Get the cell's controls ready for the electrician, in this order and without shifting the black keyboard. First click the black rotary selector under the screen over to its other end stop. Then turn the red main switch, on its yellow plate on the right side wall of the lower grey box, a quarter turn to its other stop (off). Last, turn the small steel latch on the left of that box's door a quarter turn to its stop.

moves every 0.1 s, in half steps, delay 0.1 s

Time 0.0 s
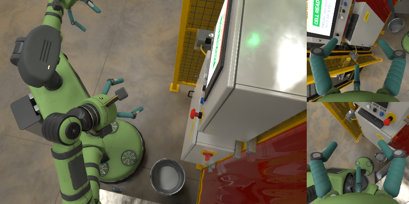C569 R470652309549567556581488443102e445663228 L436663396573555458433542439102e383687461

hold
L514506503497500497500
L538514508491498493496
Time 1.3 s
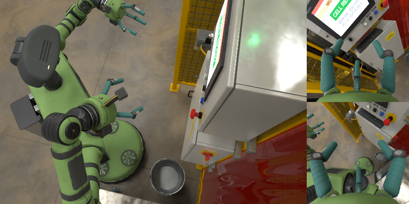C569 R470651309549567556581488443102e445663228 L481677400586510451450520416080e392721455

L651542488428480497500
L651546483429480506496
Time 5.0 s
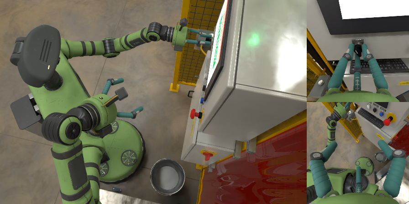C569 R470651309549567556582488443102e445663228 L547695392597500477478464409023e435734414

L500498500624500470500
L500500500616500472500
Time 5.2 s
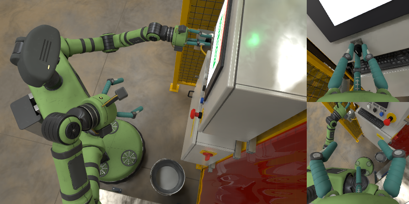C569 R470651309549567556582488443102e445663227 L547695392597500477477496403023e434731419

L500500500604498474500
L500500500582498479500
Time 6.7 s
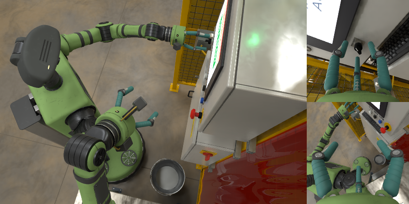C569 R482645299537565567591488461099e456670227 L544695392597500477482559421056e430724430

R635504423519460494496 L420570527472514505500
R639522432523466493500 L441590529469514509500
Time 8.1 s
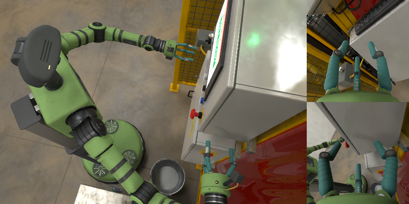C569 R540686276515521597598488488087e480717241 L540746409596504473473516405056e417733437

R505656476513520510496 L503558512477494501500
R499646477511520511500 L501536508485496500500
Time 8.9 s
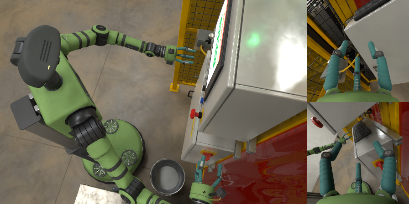C569 R541723270530512595595499470083e466742246 L541757412597500477477500403056e420735433

R500504500500500500496
hold
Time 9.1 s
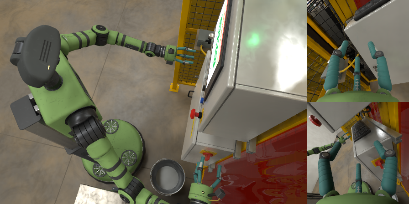C569 R541725270530512595595499470086e465743246 L541757412597500477477501403056e420735433

hold
R500500500
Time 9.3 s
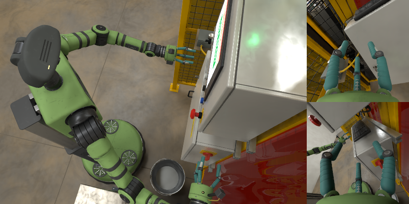C569 R541725270530512595595499470081e465743246 L541757412597500477477501403056e420735433

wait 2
R500502500 L500502500e497508497
R500510500e501510502 L500510500e497516497
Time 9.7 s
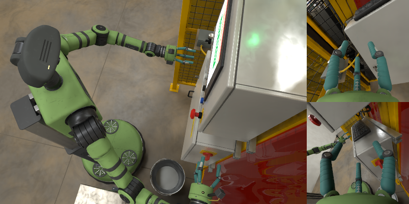C569 R541725270530512595595499470081e465743246 L541757412597500477477501403056e420735433

R500522500e501524502 L500524500e497528497
R500538500e501538502 L500538500e499540498
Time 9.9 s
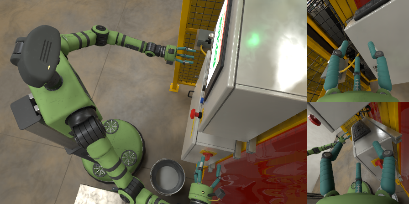C569 R541725270530512595595499470081e465743246 L541757412597500477477501403056e419735433

R500552500e501550502 L500552500e500550500
R500564500e499558503 L500564500e503556497
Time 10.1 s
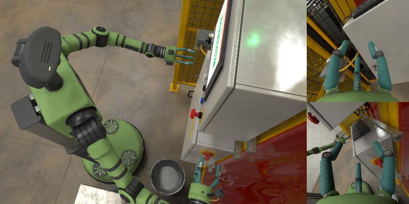C569 R541728270530512595595499470081e465745246 L541760412597500477477501403056e419738433

R500568500e499560503 L500568500e503558497
R500564500e498560501 L500564500e503558497
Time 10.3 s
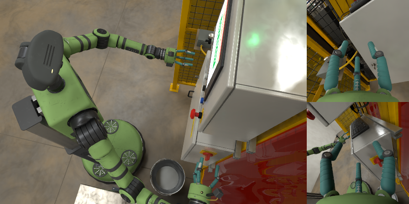C569 R541732270530512595595499470081e465749246 L541764412597500477477501403056e419742433

R500560500e500558500 L500560500e502558499
R500558500e500558500 L500560500e502558499
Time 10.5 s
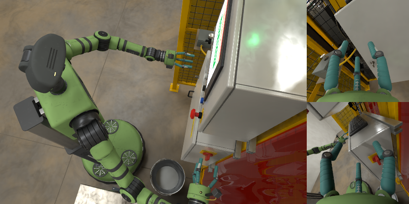C569 R541737270530512595595499470081e465754247 L541769412597500477477501403056e420746433

R500560500e500558500 L500560500e502558499
R500558500e500558500 L500558500e500558500
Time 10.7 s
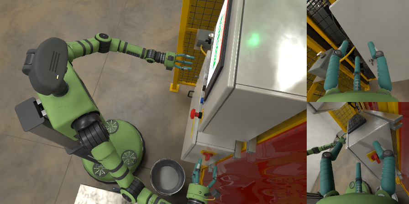C569 R541742270530512595595499470081e465759247 L541774412597500477477501403056e420751432

R500558500e500558500 L500558500e500558500
R500556500e500558500 L500556500e500558500
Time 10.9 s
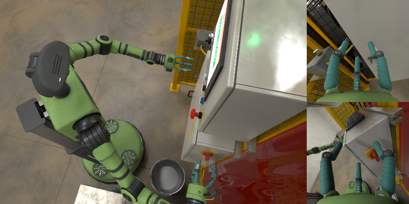C569 R541746270530512595595499470081e465763247 L541778412597500477477501403056e420755432

R500556500e500558500 L500558500e500558500
R500558500e500558500 L500558500e500558500
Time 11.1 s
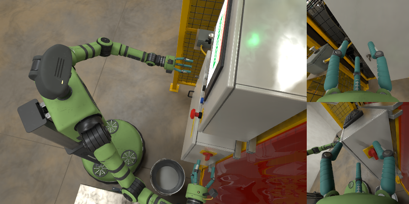C569 R541751270530512595595499470081e465767247 L541783412597500477477501403056e420760432

R500558500e500558500 L500558500e500558500
R500558500e499556498 L500556500e500558500
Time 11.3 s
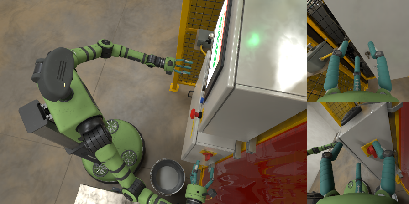C569 R541755270530512595595499470081e465772247 L541787412597500477477501403056e420764432

R500556500e499556498 L500554500e500556500
R500554500e500556500 L500554500e500556500
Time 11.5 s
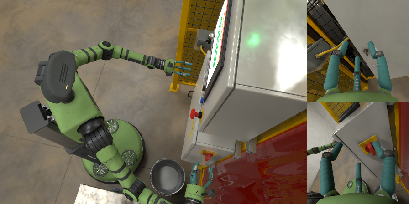C569 R541760270530512595595499470081e465776247 L541792412597500477477501403056e420769432

R500554500e502556499 L500556500e500556500
R500556500e502556499 L500556500e500556500
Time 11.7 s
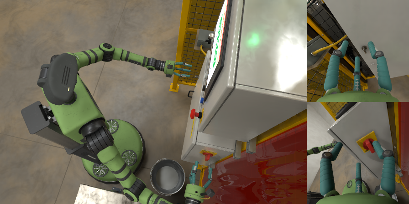C569 R541764270530512595595499470081e465780246 L541796412597500477477501403056e420773432

R500554500e502556499 L500554500e501556502
R500544500e503554497 L500544500e497556503
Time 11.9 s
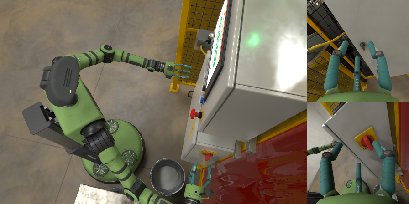C569 R541768270530512595595499470081e465785247 L541800412597500477477501403056e420777432

R500530500e503540497 L500532500e497542503
hold
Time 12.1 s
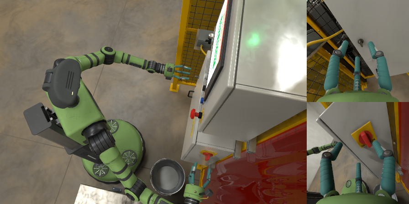C569 R541772270530512595595499470081e465789246 L541804412597500477477501403056e419781433

R500506500
hold
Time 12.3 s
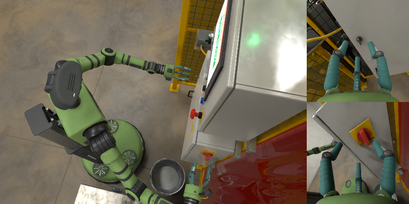C569 R541774270530512595595499470081e465791246 L541806412597500477477501403056e419784433

hold
R515502509501500502475
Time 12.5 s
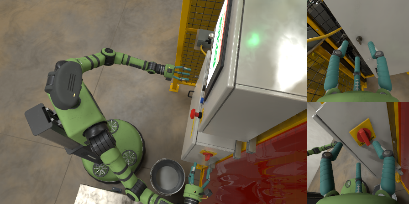C569 R541774270530512595595499470081e465792246 L541806412597500477477501403056e419785433

R529502518
R543500530
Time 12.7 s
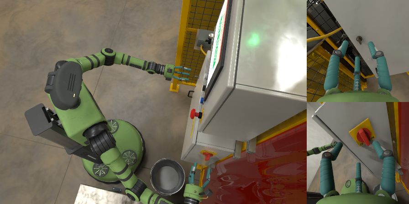C569 R542774271530512595595499470076e466792246 L541806412597500477477501403056e419784433

R545502536
R540502540
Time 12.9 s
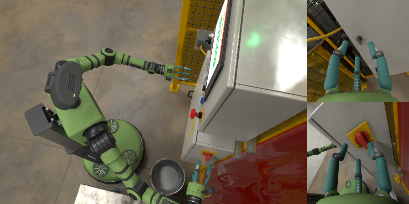C569 R545774273530512595595500470056e468791247 L541806412597500477477501403056e419785433

R531502539 L500500500
R522502532
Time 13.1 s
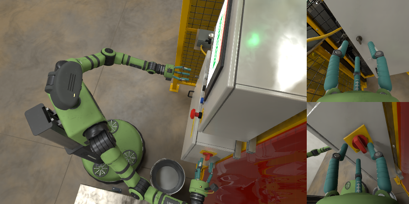C569 R548774276530512595595500470056e470790248 L541806412597500477477501403056e419785433

R514502524500500500460
R508502514500500500460
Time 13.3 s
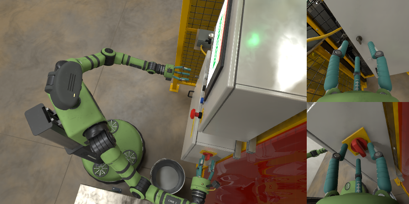C569 R550774279530512595595500470056e471790249 L541806412597500477477501403056e419785433

R503502507500500500460
R501502502500502500462
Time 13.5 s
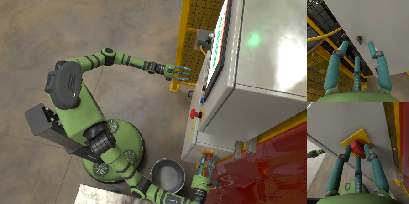C569 R550774280530512595595500470026e471790249 L541806412597500477477501403056e419785433

hold
hold
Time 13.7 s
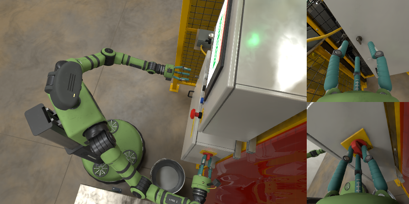C569 R550774280529512595596499471023e472790249 L541806412597500477477501403056e419784433

R501502502499502498500
R501502502497502486500
R501504502492502471500
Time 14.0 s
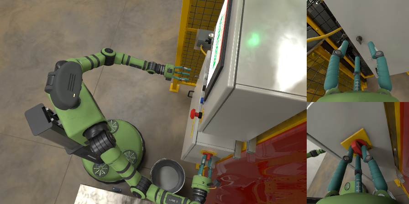C569 R550774280529512595596499471023e472790249 L541806412597500477477501403056e419784433

R501504502487504447500
R501504502482504430500
